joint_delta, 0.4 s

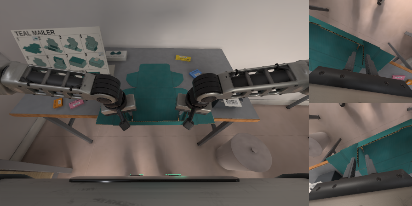R joints 81 43 -105 128 59 -77 -79, 345 -131 99, 20 1 -98, 17 98 4, 28. L joints 80 41 -105 128 59 -78 -76, 343 121 97, 20 0 -98, -20 98 -4, 28. Torso joints 461. Base. Head 0 56. Camera 111 0 522, 56 0 -83, 0 -100 0

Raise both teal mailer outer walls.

R495538531513523489600504 L494538530514520489600504
